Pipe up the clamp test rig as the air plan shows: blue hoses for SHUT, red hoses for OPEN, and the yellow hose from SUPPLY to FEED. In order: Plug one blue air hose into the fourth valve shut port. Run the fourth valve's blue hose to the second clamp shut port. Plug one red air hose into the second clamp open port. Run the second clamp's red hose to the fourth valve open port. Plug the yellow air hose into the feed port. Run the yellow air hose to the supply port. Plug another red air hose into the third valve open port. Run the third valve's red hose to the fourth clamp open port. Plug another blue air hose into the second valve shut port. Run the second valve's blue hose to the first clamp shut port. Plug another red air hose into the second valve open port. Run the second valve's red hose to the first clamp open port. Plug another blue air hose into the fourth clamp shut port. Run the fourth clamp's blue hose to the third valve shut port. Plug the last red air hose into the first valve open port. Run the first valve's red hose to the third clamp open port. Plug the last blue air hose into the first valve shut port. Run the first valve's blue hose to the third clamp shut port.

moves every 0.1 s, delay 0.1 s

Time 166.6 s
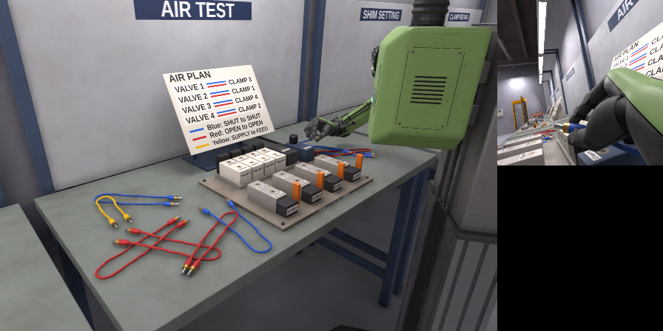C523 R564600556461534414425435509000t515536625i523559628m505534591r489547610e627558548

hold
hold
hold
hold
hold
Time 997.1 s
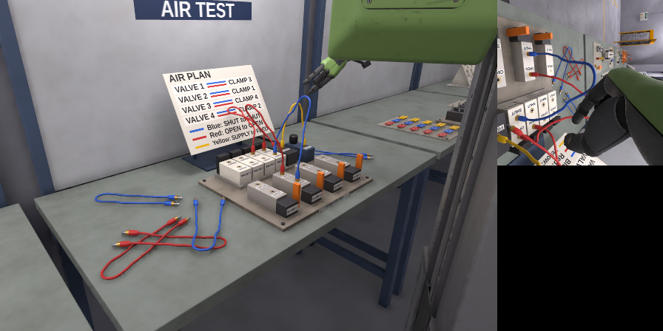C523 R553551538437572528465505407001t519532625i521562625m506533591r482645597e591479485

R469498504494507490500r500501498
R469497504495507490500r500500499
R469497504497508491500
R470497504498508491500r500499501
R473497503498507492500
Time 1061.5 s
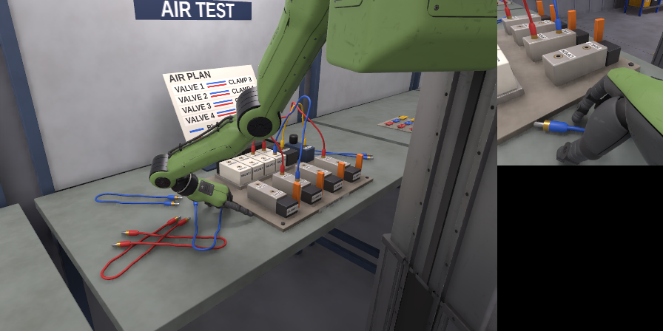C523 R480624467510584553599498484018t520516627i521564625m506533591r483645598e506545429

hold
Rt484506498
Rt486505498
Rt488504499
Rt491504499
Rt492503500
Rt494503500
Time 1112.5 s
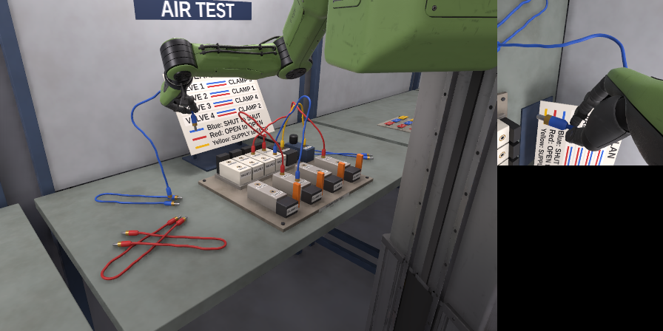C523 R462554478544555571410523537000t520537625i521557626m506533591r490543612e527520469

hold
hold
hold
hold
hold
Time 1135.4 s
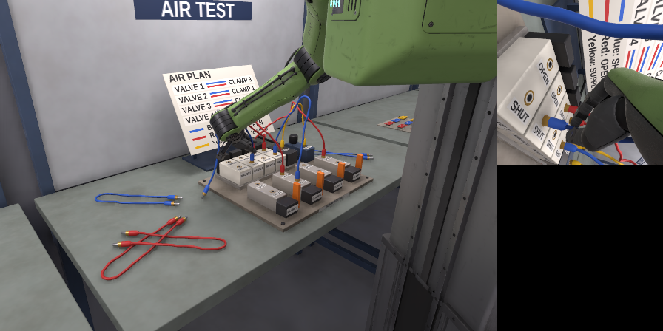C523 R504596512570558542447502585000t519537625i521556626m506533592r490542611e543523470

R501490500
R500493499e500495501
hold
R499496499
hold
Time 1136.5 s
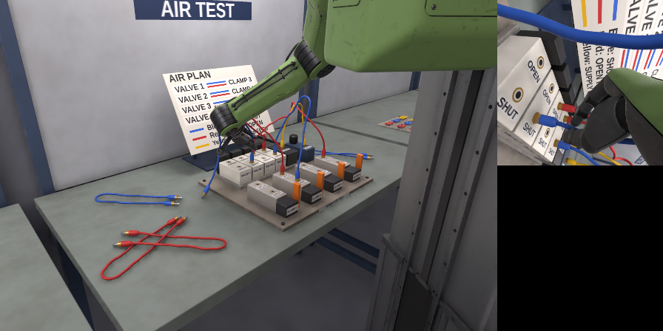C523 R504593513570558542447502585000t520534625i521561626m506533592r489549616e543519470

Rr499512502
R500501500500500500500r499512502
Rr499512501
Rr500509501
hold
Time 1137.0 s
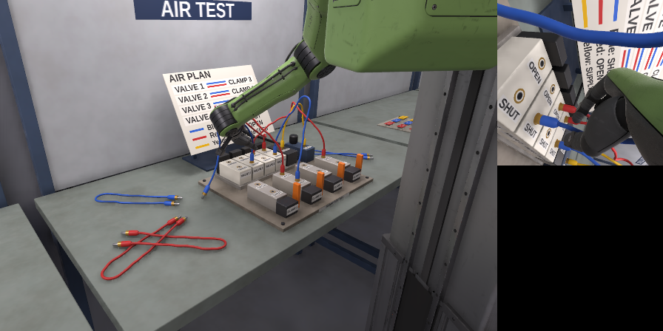C523 R504593513570558542447502585002t519532625i521564625m506533591r488569621e543520470

hold
R498500498
R496500497499500500500
R493500495
R491500493499500501500
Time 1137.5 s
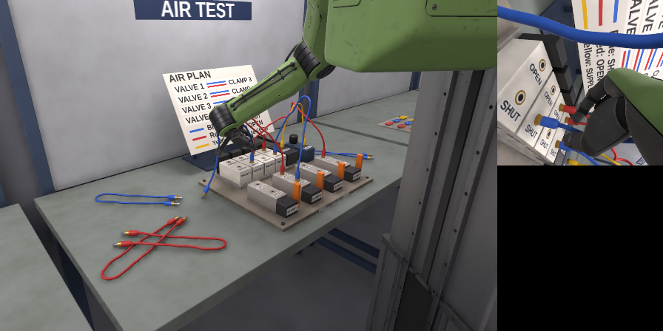C523 R503593512570559541447503585002t519532625i521564625m506533591r488574622e543520469

R490499489498501501500
R491499486498501500500
R492498483498500500500
R493496481498500501500
R498495480
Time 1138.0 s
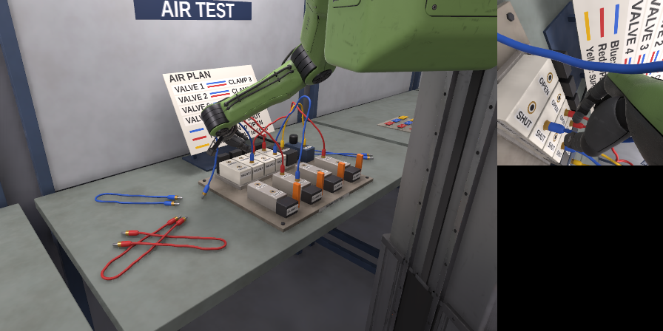C523 R498593506569561539448505585002t519532625i521564625m506533591r488574622e541523467

R502495479499501500500
R505495479
R505494479
R503494479499500500500
R501494479498499500500
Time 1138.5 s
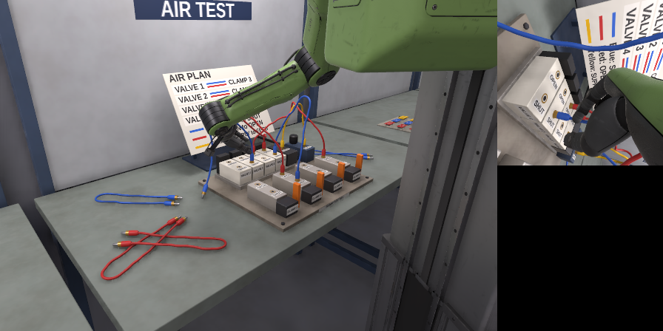C523 R499590494569562537448506585002t519532625i521564625m506533591r488574622e544523467

R500494480498499501500
R500494482498499502500
R499495483498499501500
R498495485498499501500
R498496486498499501500
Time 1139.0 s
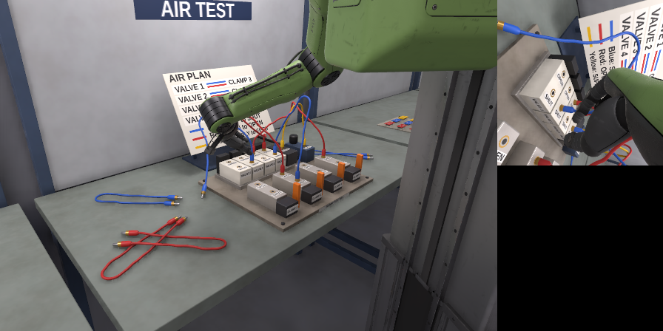C523 R499587484567565537446508584002t519532625i521564625m506533591r488574622e546524466

R499496488498498501500
R499496490499498501500
R499497492499499501500
R498498493499499501500
R498498494499499501500
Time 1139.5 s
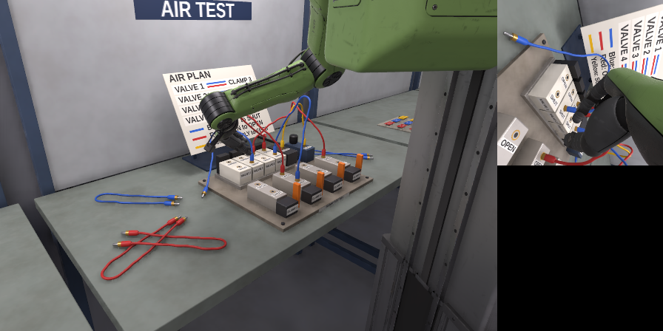C523 R498584478564567536444510582002t519532625i521564625m506533591r488574622e547524466

R499499496
R500500498
hold
hold
hold
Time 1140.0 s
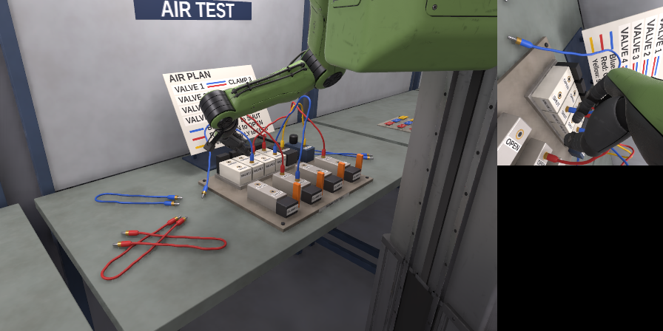C523 R498584476563568536443510581002t519532625i521564625m506533591r488574622e547524465

hold
R499500500
hold
hold
hold
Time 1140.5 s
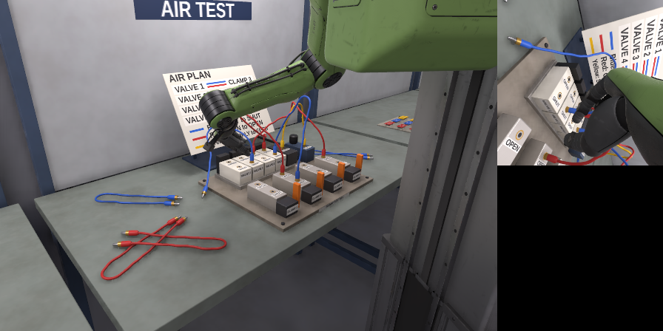C523 R498584476564568536443510581002t519532625i521564625m506533591r488574622e547525465

hold
hold
hold
hold
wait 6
R498500499500499501500
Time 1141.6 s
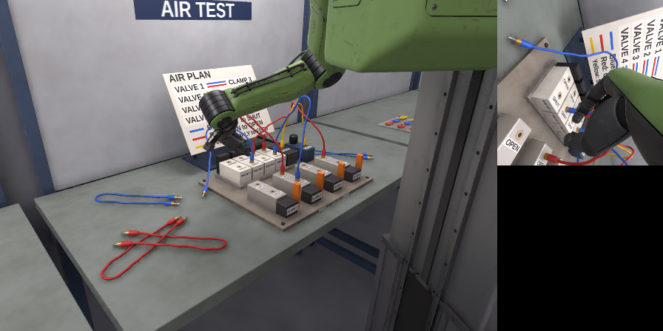C523 R498584476564568536443510581002t519532625i521564625m506533591r488574622e547525465

R496499498500498503500
R495499498499498504500
R493499498499497504500
R491498497499496506500
R490497497499495507500
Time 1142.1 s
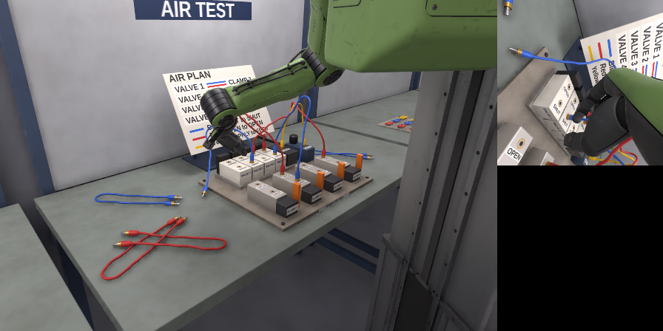C523 R495584476558573538439508579002t519532625i521564625m506533591r488574622e547523466

R488497496498494508500
R486497495497493509500
R483496494497492510500
R481495494497491510500
R479494492496490511500
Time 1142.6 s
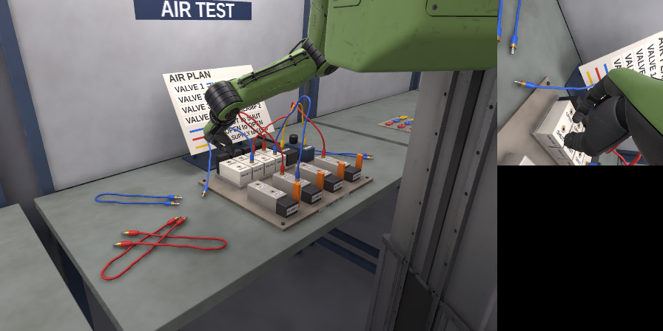C523 R486582473540583540428500570002t519532625i521564625m506533591r488574622e547518470

R477493491495489512500
R474492490494489512500
R473492489493488512500
R473492489493487511500
R472492489492487510500
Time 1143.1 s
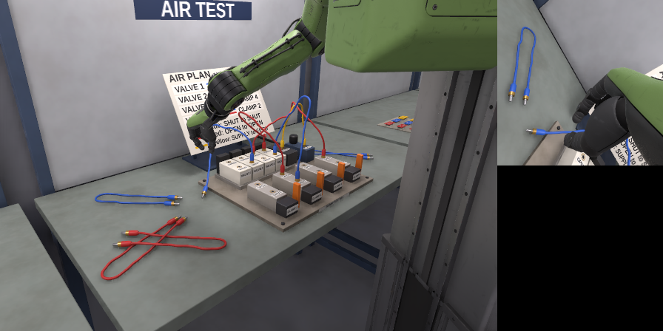C523 R472578468512593536416490553002t519532625i521564625m506533591r488574622e543507477

R472492488492488508500
R473492488493488507500
R473490489493488506500
R473489489492487505500
R472490489492488503500
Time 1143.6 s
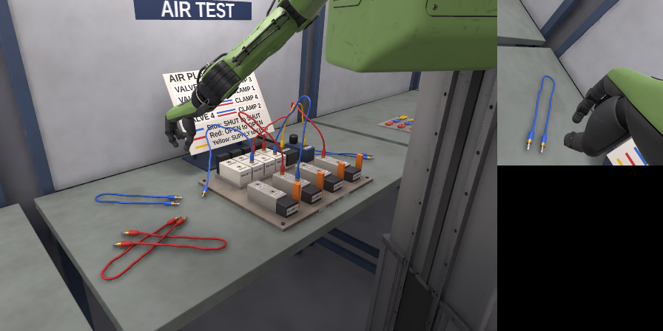C523 R456574461492597523407485534002t519532625i521564625m506533591r488574622e532492482

R472490489493488502500
R473490489493489500500
R474490488493490499500
R474490488494490499500
R476489489495491499500
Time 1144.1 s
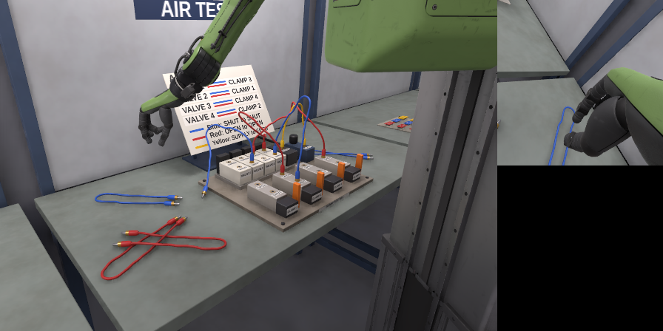C523 R441568455488599507402487516002t519532625i521564625m506533591r488574622e511472481

R478490490496492498500
R480490491496492497500
R481491491496493497500
R482490491497494496500
R483491492498495496500
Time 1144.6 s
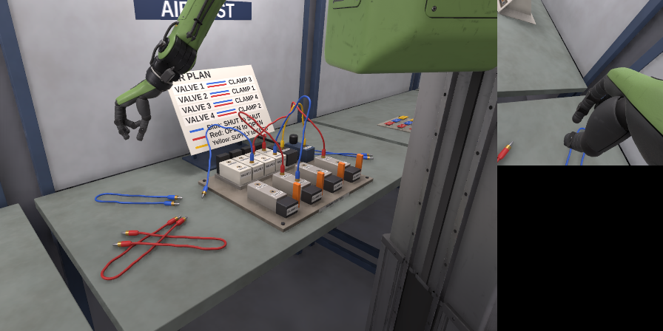C523 R430563449493600498400493502002t519532625i521564625m506533591r488574622e497460474

R485492492498495497500
R486492493498496497500
R487492494498497497500
R489493494499497497500
R490495494499497497500
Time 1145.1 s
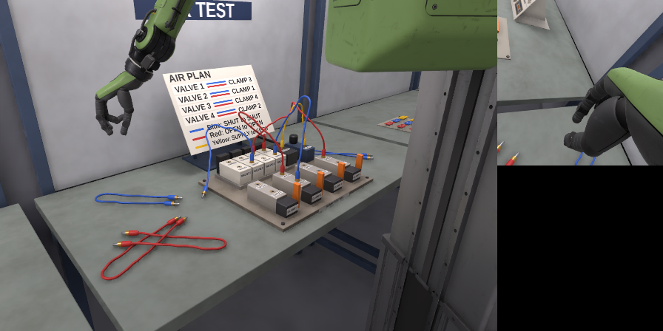C523 R422559445500600494400500494002t519532625i521564625m506533591r488574622e486452466

R491496495500498498500
R493496495500498498500
R495496496
R495497498499499499500
R497498499
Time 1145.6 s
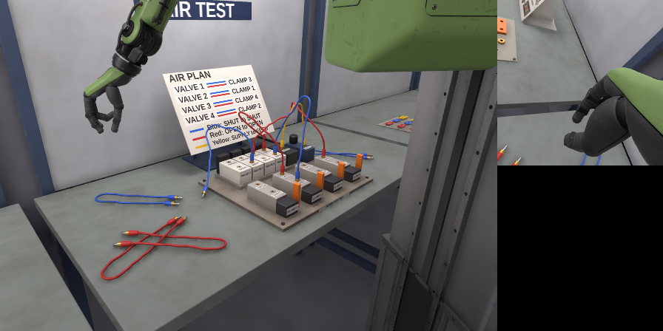C523 R419557442504600494401504490002t519532625i521564625m506533591r488574622e481449461

hold
hold
B500500497
B500500486
B500500470
R501500501 B500500455
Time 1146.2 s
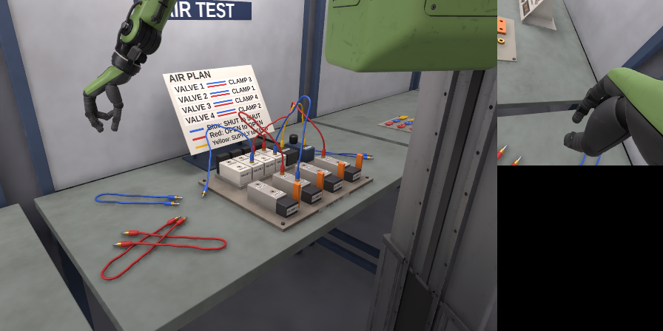C523 R419556444505600493400505492002t519532625i521564625m506533591r488574622e482448461

R502500502 B500500443
R502500502 B500500435
B500500430
B500500430
R500500499 B500500433
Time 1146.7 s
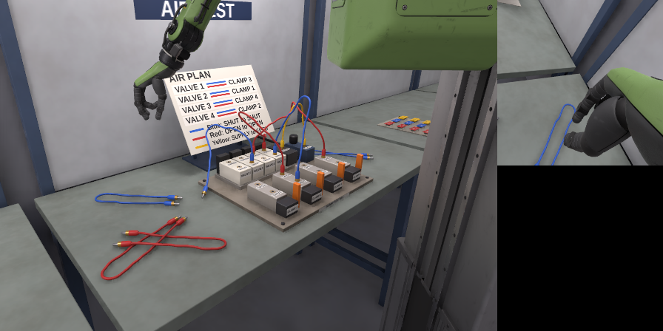C523 R441557473503600492401504513002t519532625i521564625m506533591r488574622e506448476

B500500440
B500500451
R499500499 B500500464
B500500479
R497500498
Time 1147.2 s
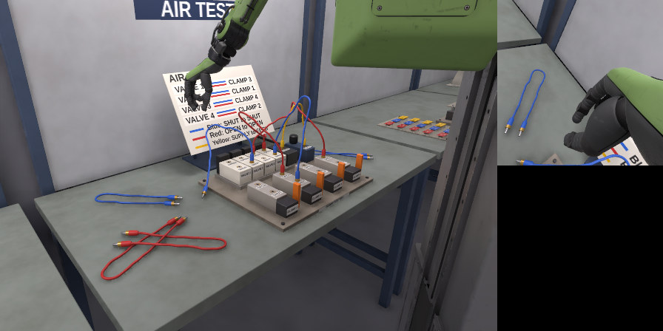C523 R467556496501600492406504534002t519532625i521564625m506533591r488574622e531448485

hold
hold
hold
hold
R501500500500500500500
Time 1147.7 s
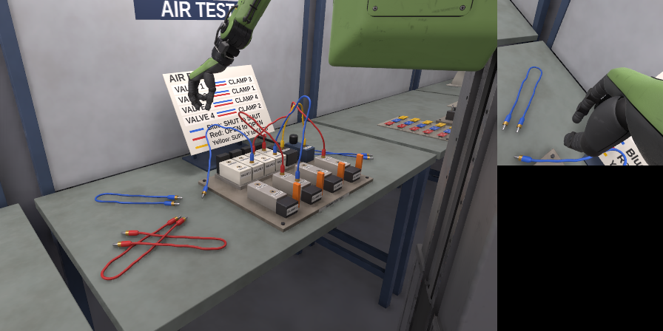C523 R468556496502600492406505535002t519532625i521564625m506533591r488574622e532448485

R500502500
R499506499e500506500
R499511499e500512500
R500517500e500517500
R500521501e499520500
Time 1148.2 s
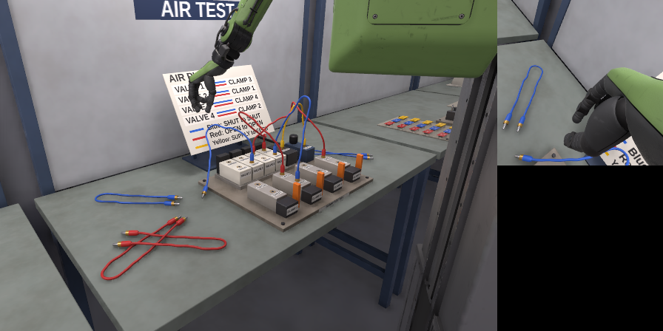C523 R468559496502600492406505535002t519532625i521564625m506533591r488574622e532451485

R500525500e496522499
R499527500e494523498
R499526500e496522499
R499525500e498522499
R500524500e499522500
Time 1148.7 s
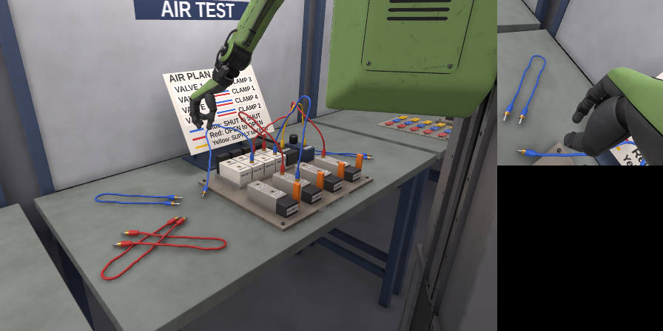C523 R468572496503600492407506535002t519532625i521564625m506533591r488574622e531463485

R500523500e500522500
R499522500e500521500
R499524499e499522500
R499524499e499522500
R499523500e500522500
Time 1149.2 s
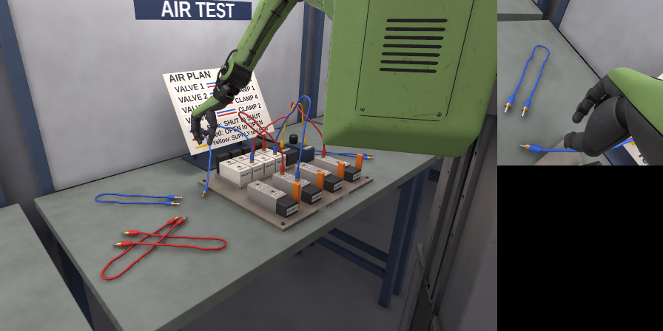C523 R468585496503600492407506535002t519532625i521564625m506533591r488574622e531476485

R499523500e500522500
R500524500e499522500
R500524500e500522500
R499523500e500522500
R499523500e499522500
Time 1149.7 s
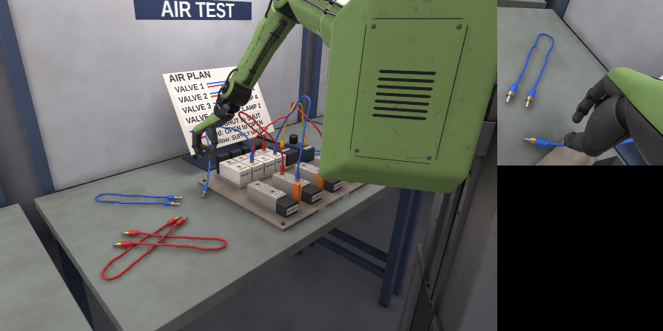C523 R469597496503600492407506535002t519532625i521564625m506533591r488574622e531488485

R499523500e499522500
R499521500e502521501
R499516500e506520501
R500510500
R500504500
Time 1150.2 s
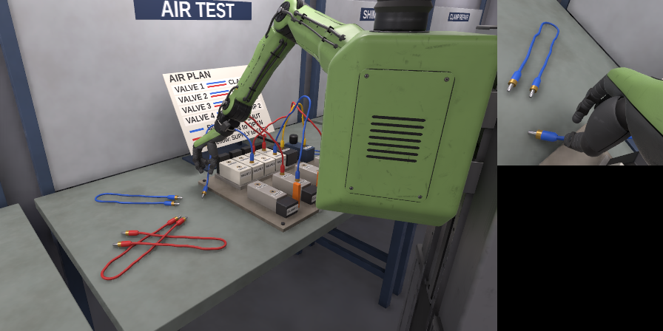C523 R468609496502600492406505535002t519532625i521564625m506533591r488574622e532500485

hold
hold
hold
R501503500500500500500
R501505499500500499500
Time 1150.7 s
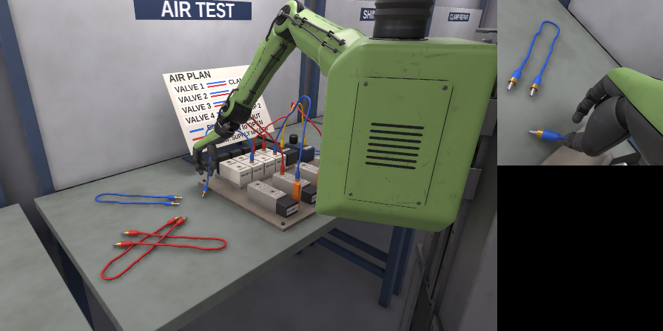C523 R468609496502600492406505535002t519532625i521564625m506533591r488574622e532501485

R501506499501501498500
R500506499501501498500
R500508499501501497500
R500509499502502497500
R501509499502502497500
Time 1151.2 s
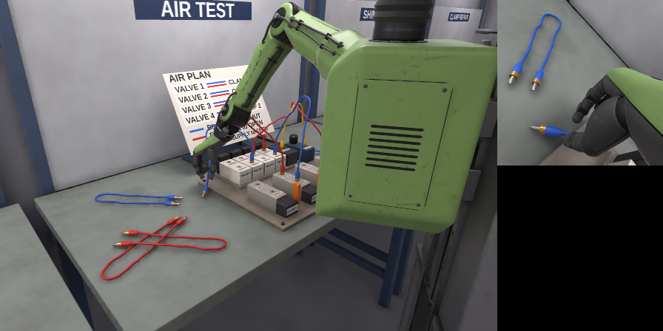C523 R468613496505600493407507536002t519532625i521564625m506533591r488574622e528502484

R501509499
R500508500501501498500
R500507500501501498500
R500504500
R500503499501501498500
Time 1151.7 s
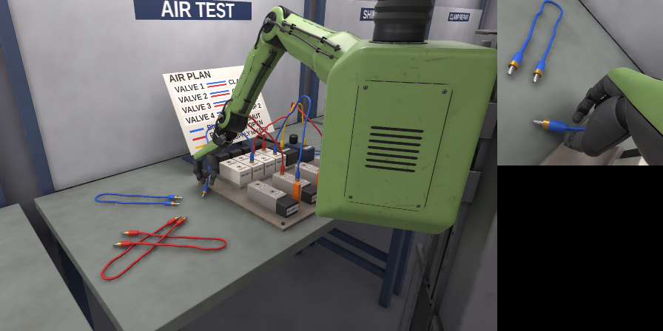C523 R469618496509600495408510538002t519532625i521564625m506533591r488574622e523504482

R500502499
hold
hold
hold
hold
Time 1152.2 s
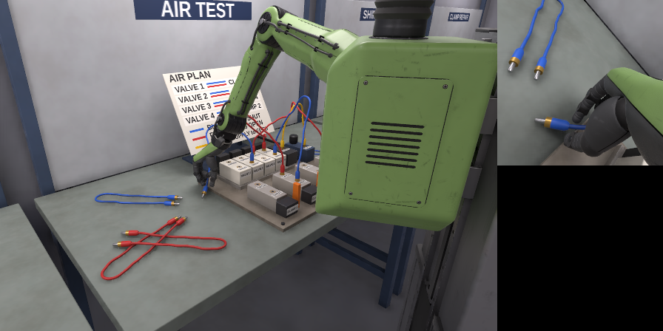C523 R469619496510599496409511539002t519532625i521564625m506533591r488574622e520504481

hold
R500500501
R500501502
R500501503
R500501502
R500501501
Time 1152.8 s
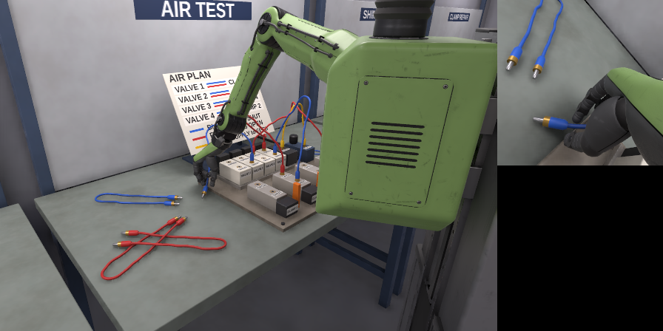C523 R469619497511599496409511539002t519532625i521564625m506533591r488574622e520504481

hold
hold
Rt500509499i500493500
hold
Ri500492500
hold
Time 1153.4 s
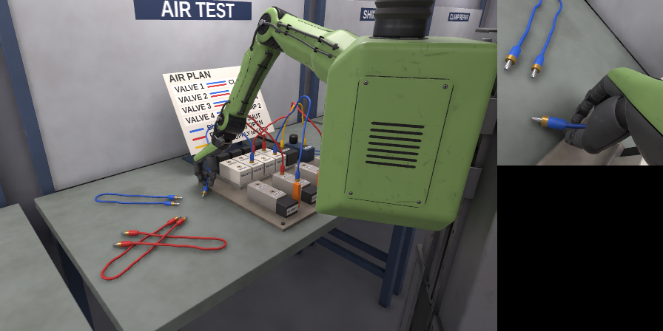C523 R469619497511599496409511540000t520538624i521559626m506533591r488574622e520505481

hold
hold
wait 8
Rr499490501
Rr499485496
Rr500484495
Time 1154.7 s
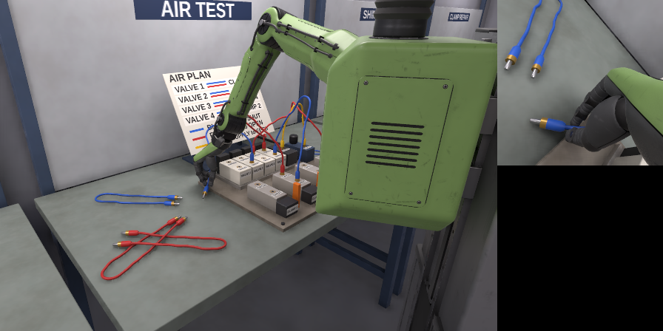C523 R469619497511599496409511539000t520538625i521557626m506533591r488572622e520505481

Rr501485494
Rr501488496
Rr501489496
Rr501492497
hold
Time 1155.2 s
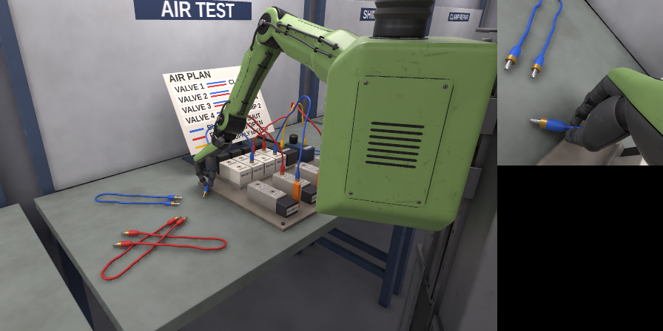C523 R469619497511599496409511539000t520538625i521557626m506533591r488548615e520505481

hold
hold
hold
hold
hold
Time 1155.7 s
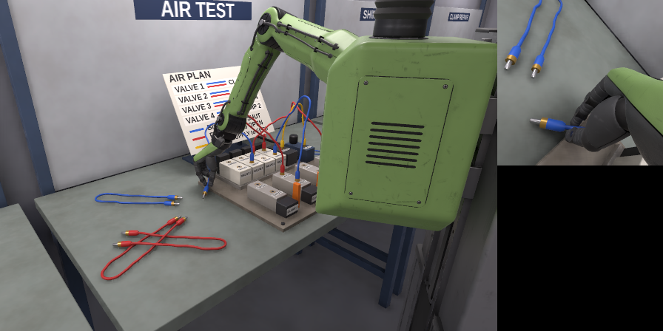C523 R469619497511599496409512539000t520538625i521557626m506533591r489545613e520505481

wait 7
R500499500
R500495500
R500490500e501491500
R500484500e498484499
R500479499e500479500
